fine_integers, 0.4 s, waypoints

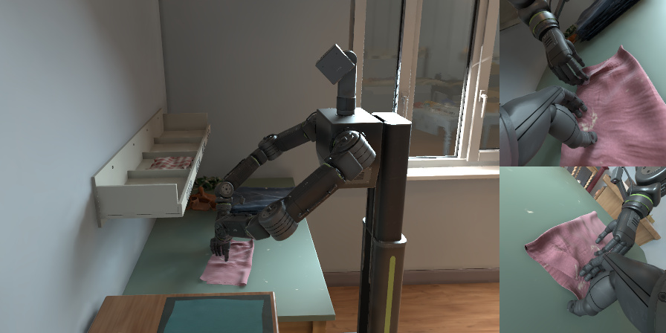R 482 -174 17, 0 -10 -99, 6 99 -10, 45, tips 12 11 105, 18 69 106, 3 68 105, -10 68 103, -23 70 92. L 492 -42 13, 0 -1 -100, -33 95 -1, 35, tips 12 -14 105, 18 -64 105, 3 -61 105, -10 -61 102, -23 -63 91. Base. Camera 425 1479 867, -3 -95 -31, -100 3 -2
48227,-17439,1661,-874,-31357,1603,4497,1228,1099,10462,1785,6891,10551,334,6821,10514,-1039,6794,10256,-2337,6955,9200,49156,-4170,1280,5184,-30983,84,3545,1235,-1432,10453,1827,-6396,10525,313,-6076,10500,-1048,-6135,10185,-2301,-6284,9143,0,0,0

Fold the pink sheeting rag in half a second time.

48104,-18842,1539,-884,-31345,1637,4389,1234,1098,10463,1784,6657,10451,339,6726,10523,-1035,6796,10258,-2332,6973,9197,49126,-4103,984,5175,-30972,36,3750,1233,-1345,10473,1705,-6256,10578,409,-6395,10616,-1044,-6059,10179,-2297,-6302,9143,9,1,0
